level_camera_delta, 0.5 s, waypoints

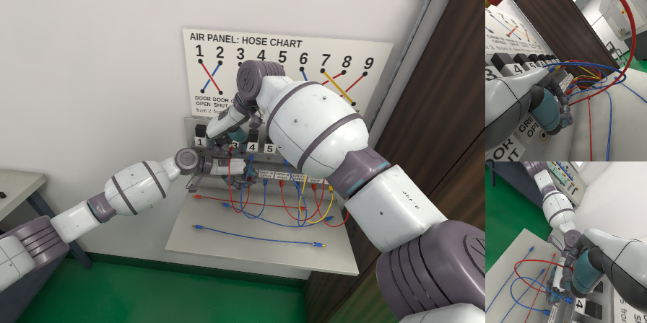R -17 405 536, 23 96 17, -96 19 22, 0, tips 25 44 133, 27 71 136, 8 56 78. L 55 598 606, 60 79 12, -79 61 -3, 0, tips 27 -47 133, 28 -64 135, 9 -55 86. Base. Camera 708, 3 63 78, 100 -4 0

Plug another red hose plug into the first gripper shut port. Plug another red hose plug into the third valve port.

R500502504500500500500t500504499i501495497m500500500 L497500504500498501505t497506500i498486500m500500506 B500500500
